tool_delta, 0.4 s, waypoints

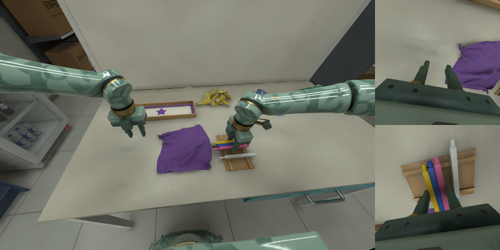R 193 464 301, 0 100 0, 12 0 -99, 39. L -202 402 308, 0 100 0, 99 0 10, 40. Base. Head -6 49. Camera 1308, 0 75 66, 100 0 0

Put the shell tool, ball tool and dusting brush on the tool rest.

R518503510500500503494 L500500500500500500501 B500500500
